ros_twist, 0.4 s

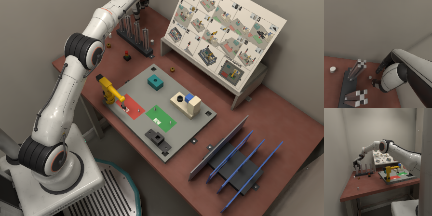R 684 534 63, 0 0 -100, 30 95 0, 11, tips 21 43 177, 22 89 178, 9 62 106, -14 57 93, -31 56 85. Base. Camera 212 -477 956, 28 45 -85, 85 -52 0

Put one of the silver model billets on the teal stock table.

twist: {linear: {x: -0.015, y: 0.001, z: -0.036}, angular: {x: 0.00, y: 0.00, z: 0.00}}
gripper: {position: 0.011}
thumb: {thumb_x: 0.000, thumb_y: 0.000, thumb_z: 0.000}
index: {index_x: 0.000, index_y: 0.000, index_z: 0.000}
middle: {middle_x: 0.000, middle_y: 0.000, middle_z: 0.000}
ring: {ring_x: 0.000, ring_y: 0.000, ring_z: 0.000}
little: {little_x: 0.000, little_y: 0.000, little_z: 0.000}
cmd_vel: {linear: {x: 0.000, y: 0.000}, angular: {z: 0.000}}
